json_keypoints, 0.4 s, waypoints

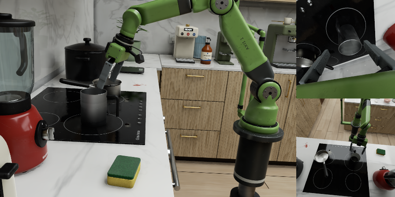R 542 -25 1075, 36 -7 -93, 24 97 2, 104. Camera 411 912 1311, -1 -95 -30, -100 0 5
{"arm": {"points": [498.4, -16.9, 1186.6, 526.6, -85.1, 1073.5, 556.5, 35.2, 1076.3]}}

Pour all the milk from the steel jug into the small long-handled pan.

{"arm": {"points": [514.5, -9.7, 1175.6, 545.2, -78.5, 1063.5, 567.8, 43.5, 1063.5]}}
